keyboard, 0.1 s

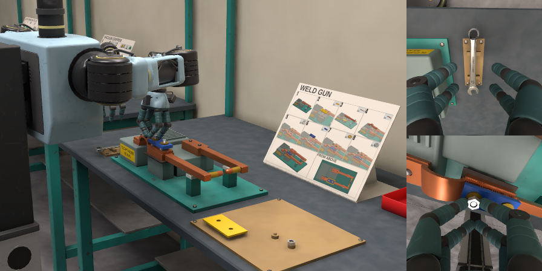R -155 481 1698, -11 99 -13, 80 1 -60, 13, tips 19 -15 130, 19 14 130, -19 7 128, -19 -6 128. L -318 481 1946, 1 100 4, -54 -3 84, 49, tips 19 33 131, 19 -32 131, -19 -32 131, -19 33 131. Base. Camera 611, 0 27 96, 100 -1 0

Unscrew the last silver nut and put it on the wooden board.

R> d4 q13 x12 index 0 1 1 ring 0 -1 0
